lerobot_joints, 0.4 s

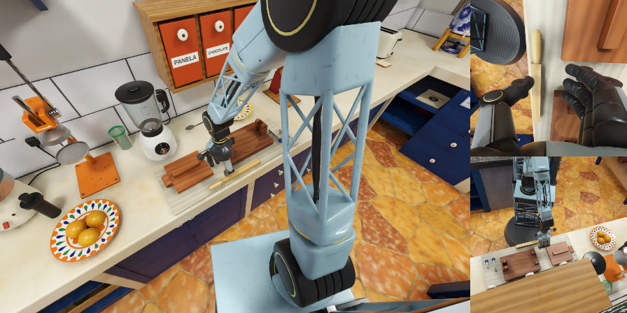R joints -6 20 13 130 -9 31 4, 518 148 93, 0 0 -100, 92 38 0, 56, tips 0 -40 176, 30 39 178, 0 39 178, -30 39 178. Torso joints 550. Camera 14 188 795, 61 -12 -78, -20 -98 0
{"j1.pos": -6.0, "j2.pos": 20.3, "j3.pos": 13.4, "j4.pos": 129.8, "j5.pos": -8.8, "j6.pos": 30.6, "j7.pos": 3.8, "grip.pos": 36, "thumb_x.pos": 0.0, "thumb_y.pos": -40.1, "thumb_z.pos": 175.9, "index_x.pos": 30.3, "index_y.pos": 38.9, "index_z.pos": 178.1, "middle_x.pos": 0.0, "middle_y.pos": 38.7, "middle_z.pos": 178.1, "ring_x.pos": -30.3, "ring_y.pos": 39.2, "ring_z.pos": 178.1, "t1.pos": 550.0}

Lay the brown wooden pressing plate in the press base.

{"j1.pos": -14.6, "j2.pos": 23.6, "j3.pos": 14.1, "j4.pos": 120.0, "j5.pos": -9.2, "j6.pos": 37.1, "j7.pos": 12.0, "grip.pos": 34, "thumb_x.pos": 0.0, "thumb_y.pos": -39.2, "thumb_z.pos": 175.3, "index_x.pos": 30.3, "index_y.pos": 36.1, "index_z.pos": 177.8, "middle_x.pos": 0.0, "middle_y.pos": 36.0, "middle_z.pos": 177.7, "ring_x.pos": -30.3, "ring_y.pos": 36.4, "ring_z.pos": 177.7, "t1.pos": 550.0}
